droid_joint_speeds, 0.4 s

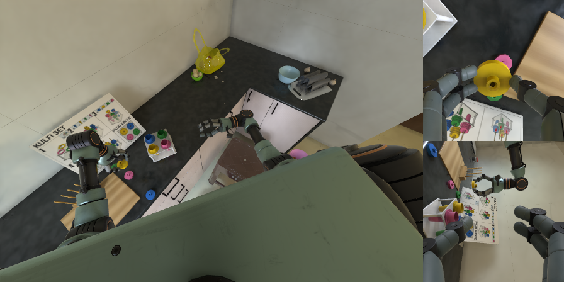R joints 14 12 65 101 -95 -101, 479 -103 251, 0 100 0, 0 0 100, 52, tips 0 -35 146, 12 34 147, -12 34 147. L joints 14 14 90 14 -104 -37, 492 325 155, 0 0 -100, -81 59 0, 39, tips 0 29 145, 12 -28 146, -12 -28 146. Torso joints 939. Base. Head -20 61. Camera 116 -22 832, 45 -16 -88, -33 -94 0

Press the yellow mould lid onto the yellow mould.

[0.00, 0.00, 0.00, 0.00, 0.00, 0.00, 0.58, 0.000, 0.000, 0.000, 0.000, 0.000, 0.000, 0.000, 0.000, 0.000, 0.00, 0.00, 0.00, 0.00, 0.00, 0.00, 0.81, 0.000, 0.000, 0.000, 0.000, 0.000, 0.000, 0.000, 0.000, 0.000, 0.000, 0.000, 0.000, -0.482, 0.00, 0.00]
